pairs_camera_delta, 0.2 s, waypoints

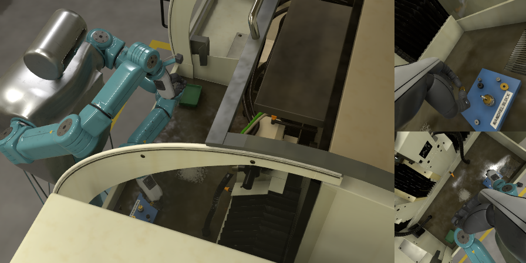R -47 -154 1623, 48 -27 84, -6 94 34, 0, tips 15 48 122, 23 49 125, 8 49 124. L -154 255 1829, 0 61 79, -73 -54 41, 3, tips 18 -33 106, 18 -58 108, 7 -44 67. Base. Camera 1666, 0 -61 -79

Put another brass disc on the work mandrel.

R: position x=+0 y=+0 z=+0 grip=+1 thumb thumb_x=+4 thumb_y=+26 thumb_z=-16 index index_x=-4 index_y=-21 index_z=-12 middle middle_x=-2 middle_y=-10 middle_z=-6 | L: position x=-15 y=-16 z=-18 rotation rx=+0.1 ry=+0.0 rz=+0.0 grip=-3 thumb thumb_x=+0 thumb_y=-3 thumb_z=-1 index index_x=+0 index_y=+3 index_z=-2 middle middle_x=+0 middle_y=+0 middle_z=-2
